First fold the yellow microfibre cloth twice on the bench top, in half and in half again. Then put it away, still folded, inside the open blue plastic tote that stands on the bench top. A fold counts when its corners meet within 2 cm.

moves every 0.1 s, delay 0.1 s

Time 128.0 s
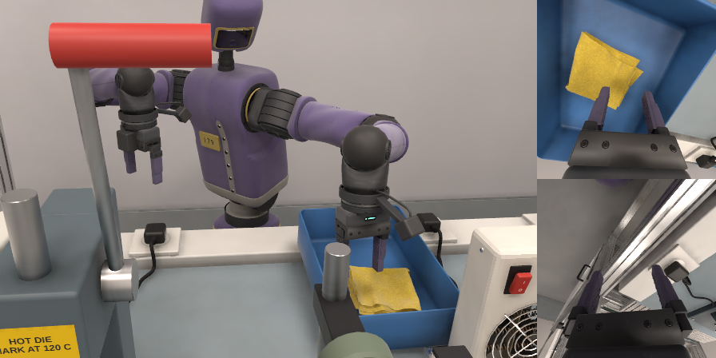C523 R441590460500600500578500438068e409557504 L535601398504600491407501463045e550565456

L498500502504483501500
L498501502505483501500
L499502502505483501500
L499501502504483501500
L499502503504483501500e489493493
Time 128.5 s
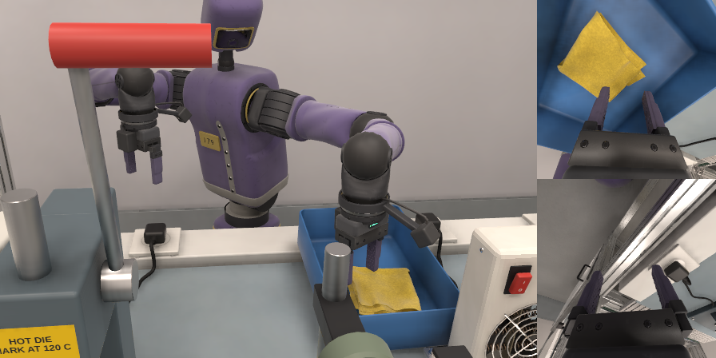C523 R441590460500600500578500438068e409557504 L535602398504600501424504435045e546563452

L498503503505483501500
L498503502505483501500
L499507502504483501500
L499509503504484501500
L499512503503489501500
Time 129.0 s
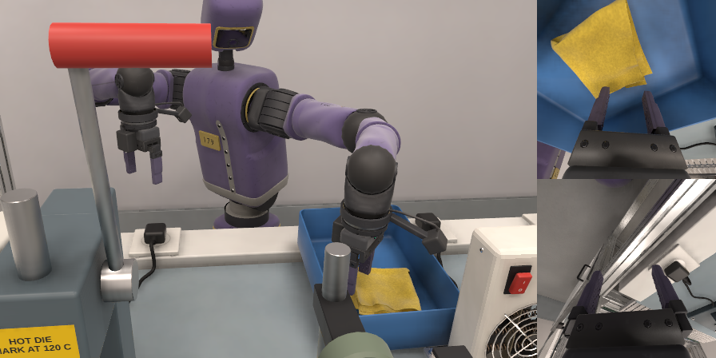C523 R441590460500600500578500438068e409556504 L534606398499599511449509415045e542562450

L500514503501495500500
L500513503500498500500
L500509503
L500504503
hold
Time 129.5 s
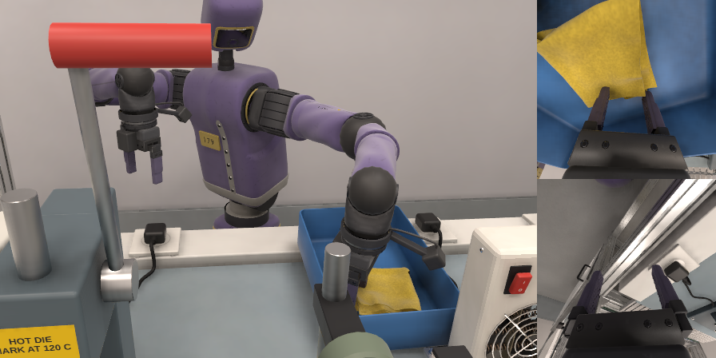C523 R441590461500600500578500438068e409556504 L534611399499599512453510412045e542564449

hold
L500501502500500500509
hold
hold
hold
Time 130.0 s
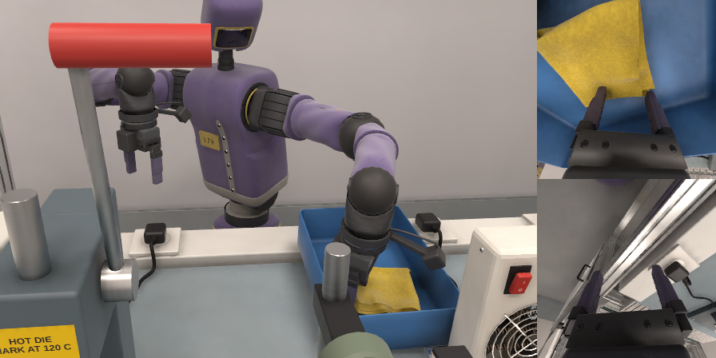C523 R441590461500600500578500438068e409556504 L534611398498599513453510412054e542564449

L500500502
L500494502
L500487503499501500500
L500482504497506498500
L500481505495510497500
L500484505494513496500
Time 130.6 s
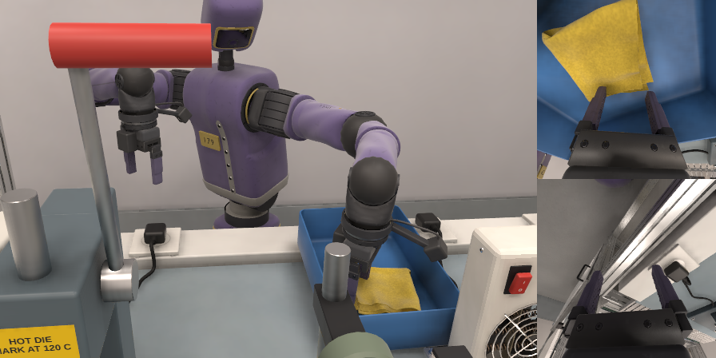C523 R441590460500600500578500438068e409556504 L534606399501600510448509415054e544563451

L501488505493516496500
L500490505493517496500
L500491504493517497500
L500492503493517498500
L500493503494515498500
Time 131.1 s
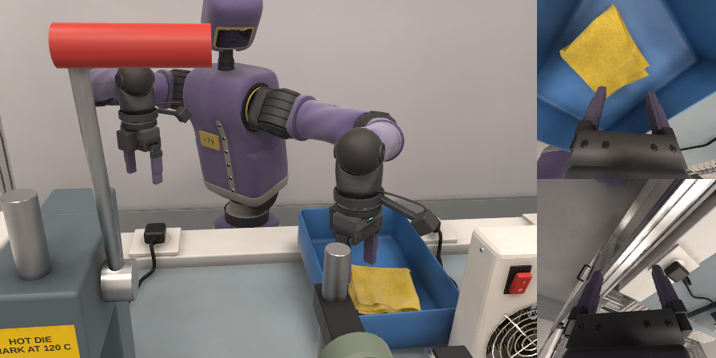C523 R441590461500600500578500438068e409556504 L535600400508600494425502434054e550565455

L499496502496509499500
hold
L500499502
hold
L500497502500501500500
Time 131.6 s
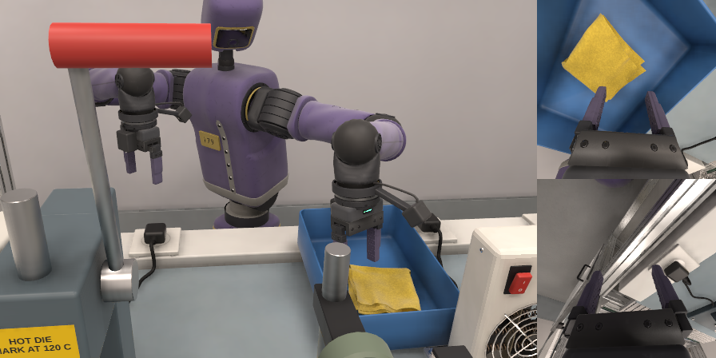C523 R441590460500600500578500438068e409556504 L535599400508599489418500442054e551566456

L499490502499506500500
L498482501499511499500
L497479501498514499500
L495479502498516499500
L493482502498516499500
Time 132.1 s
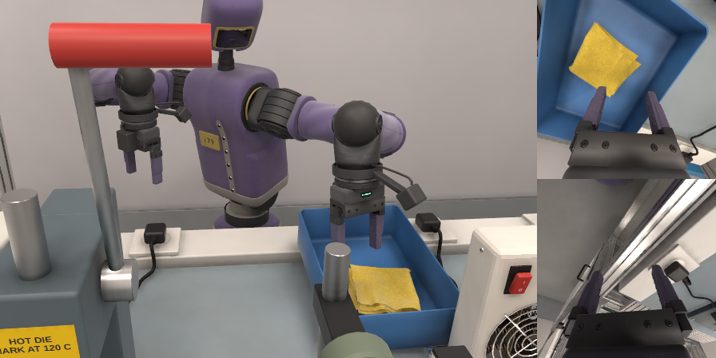C523 R441590461500600500578500438068e409556504 L533590400507599485408500461054e551564456

L491485501498516499500
L488487500499516500500
L485487499499516500500
L482489498499516500500
L481491498499515500500
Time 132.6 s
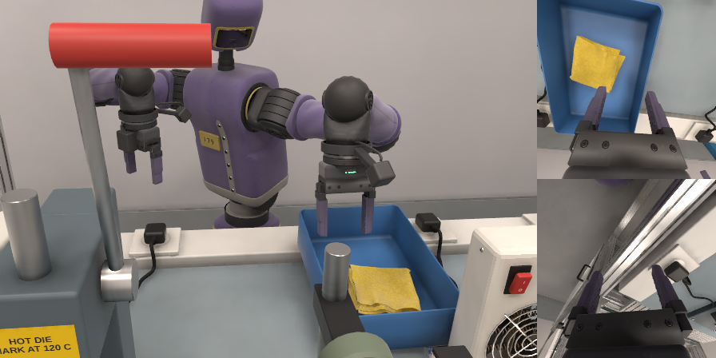C523 R441590461500600500578500438068e409556504 L526583399502598481400500491054e548561454

L483494499499512500500
L487496500499509500500e494493498
L492497501499505500500
hold
hold
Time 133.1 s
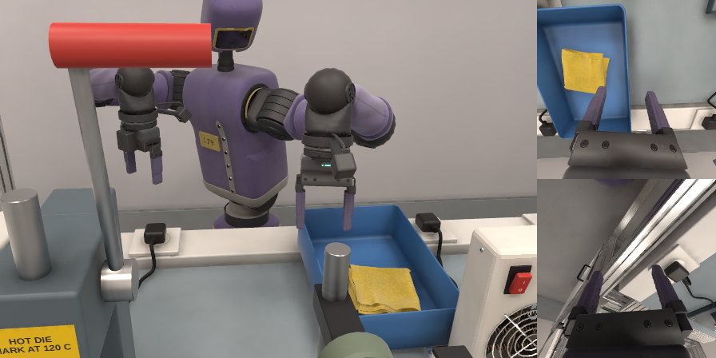C523 R441590461500600500578500438068e409557504 L520582398500598480400501505054e546558453

hold
L511502501502495501480
L522505500504490501500
L527508500504486500500
L527511500505484500500
L524514500505484500500
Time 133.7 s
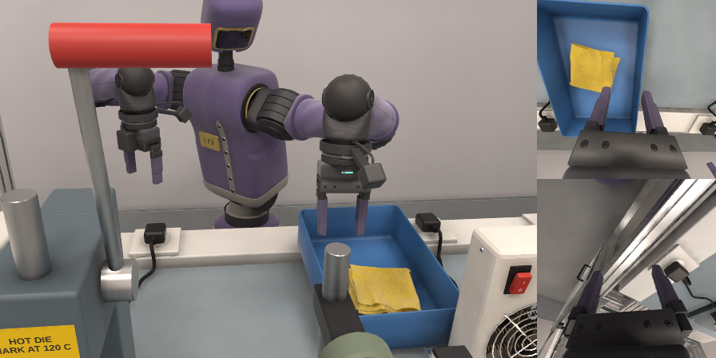C523 R441590461500600500578500438068e409557504 L530585397501599485401500488034e547560453

L520517500505484500500
L515519500505484500500
L511521500505485500500
L508525500504486501500
L506526501504487501500
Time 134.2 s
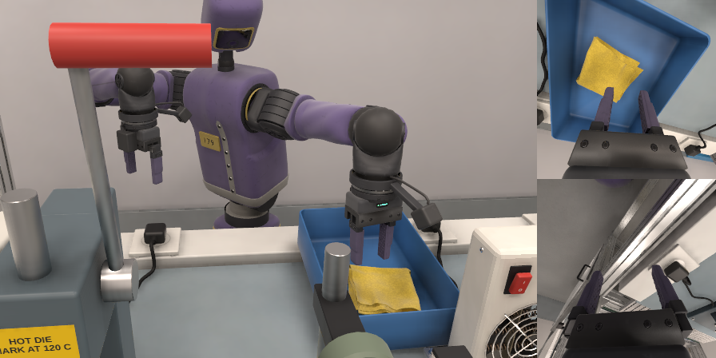C523 R441590461500600500578500438068e409557504 L539596396503600496408501460034e546562452

L504525502502491500500
L501522503
L500518503500499500500
L500515502
L500511502
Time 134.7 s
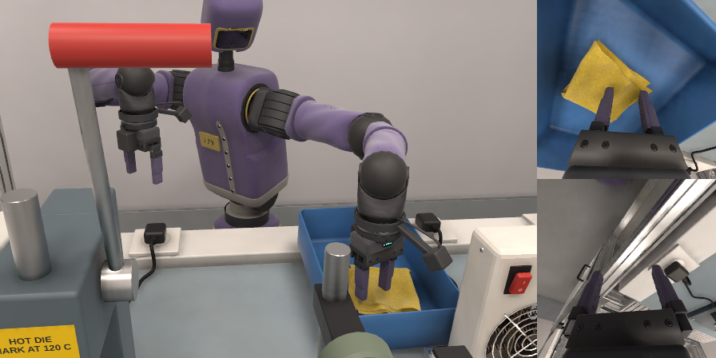C523 R441590461500600500578500438068e409557504 L540609395503600500414503450034e546565452

L499508503
L500504503
hold
hold
hold
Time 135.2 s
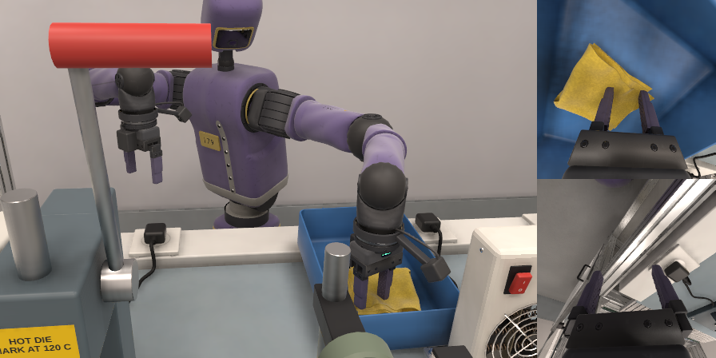C523 R441590461500600500578500438068e409557504 L540611395502600500414502450034e546565452

L500503502500500499508
hold
hold
hold
L500502502
L501497502
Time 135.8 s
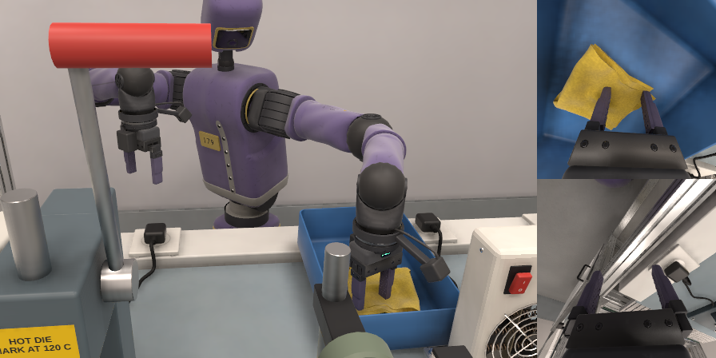C523 R441590461500600500578500438068e409557504 L540611395503600500414502450041e546565452

L500490503
L499482504498501500500
L498478505496502499500
L498481506493504498500
L497486506492504498500
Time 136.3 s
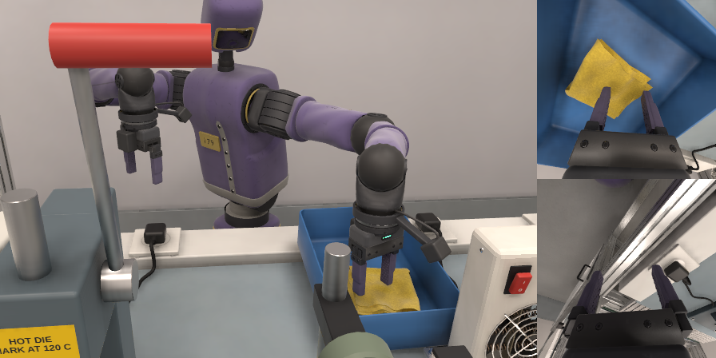C523 R441590461500600500578500438068e409557504 L540603396504600493412501453042e549565454

L498492505495502499500
hold
hold
L498489502500505500500
L496477503499509499500
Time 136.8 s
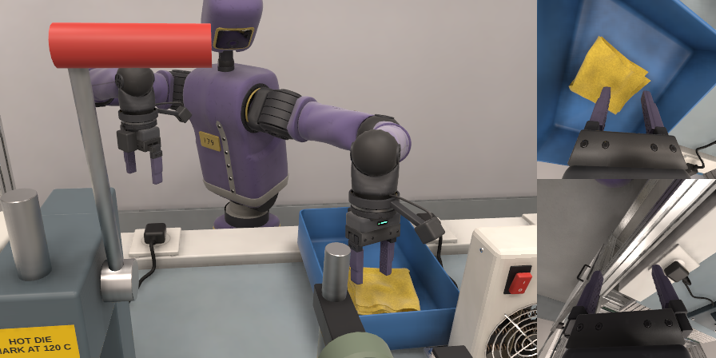C523 R441590460500600500578500438068e409557504 L539600397505599489410499457042e551566456

L492470503497513499500
L487469503497515499500
L481472503497516499500
L477476503497516499500
L476482503498514499500
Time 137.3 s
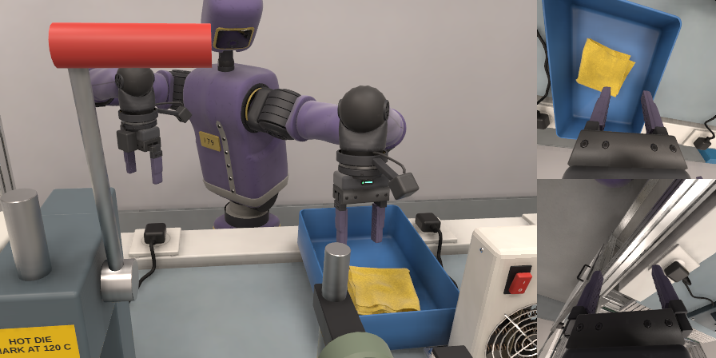C523 R441590461500600500578500438068e409557504 L531585398503598482401500483042e548562454

L477487503498511500500e492490496
L481492502498509500500e494491497
L486494502499506500500
L492497502500503501500
L497499502500501501500
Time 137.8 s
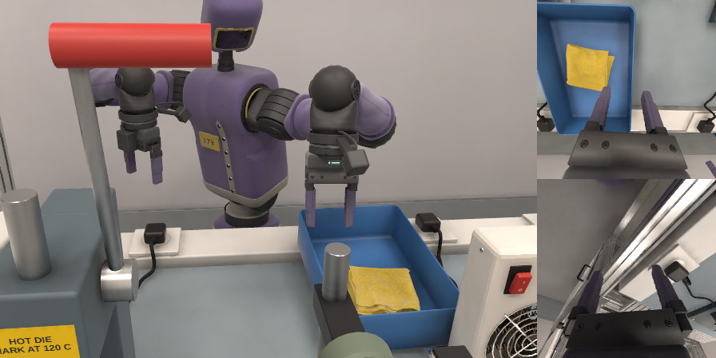C523 R441590461500600500578500438068e409557504 L522581398500598480400500498042e546558453

hold
hold
hold
hold
hold
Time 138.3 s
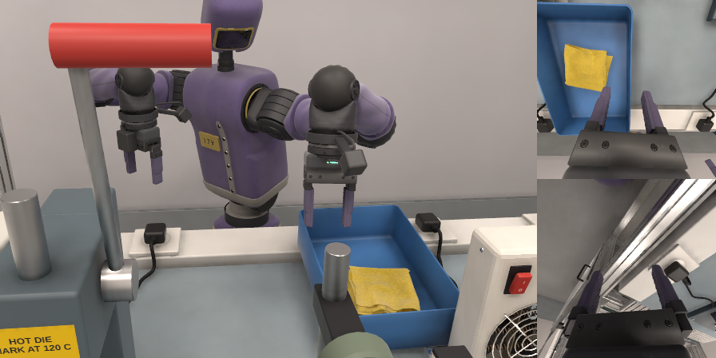C523 R441590461500600500578500438068e409557504 L522581398500598480400499498042e546558453

hold
hold
hold
hold
hold
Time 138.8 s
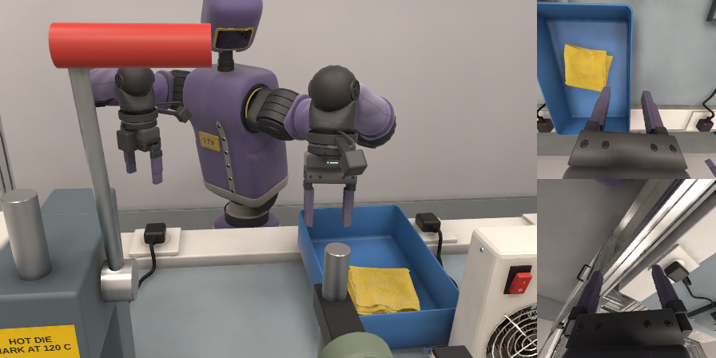C523 R441590461500600500578500438068e409557504 L522581398500598480400499498042e546558453

done
